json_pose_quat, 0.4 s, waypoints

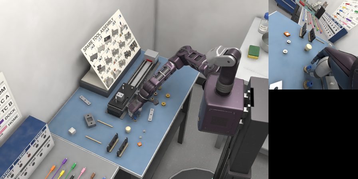R 454 -138 887, 3 3 -100, 71 70 5, 10, tips 12 23 105, 13 55 105, 5 37 62, -8 34 55, -18 33 50. Base. Camera 199 943 2391, 15 -64 -75, -98 -21 -2
{"arm": {"position": [0.454, -0.138, 0.887], "rotation": [0.007, 0.387, 0.922, 0.022], "gripper": 0.010, "thumb": [0.012, 0.023, 0.105], "index": [0.013, 0.055, 0.105], "middle": [0.005, 0.037, 0.062], "ring": [-0.008, 0.034, 0.055], "little": [-0.018, 0.033, 0.050]}, "base": [0.000, 0.000, 0.000]}

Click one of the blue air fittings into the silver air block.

{"arm": {"position": [0.455, -0.138, 0.878], "rotation": [0.008, 0.388, 0.921, 0.022], "thumb": [0.013, 0.024, 0.105], "index": [0.012, 0.056, 0.106], "little": [-0.018, 0.033, 0.049]}}
